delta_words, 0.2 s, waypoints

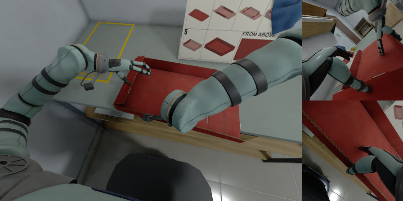R 51 429 123, -9 93 -34, 25 36 90, 75, tips 11 35 104, 21 117 86, 5 129 86. L -68 344 276, 50 86 4, -86 51 -7, 81, tips 14 10 103, 18 -90 104, 3 -89 106. Base. Head 12 48. Camera 1236, -5 89 46, 100 5 0

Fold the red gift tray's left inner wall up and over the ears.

R right 0 tipaway 0 close 2t507500501i500500500m499495504 L right 4 down 15 near 2 tipright 1t502502500i500499499m500500500 B500500500 E499500
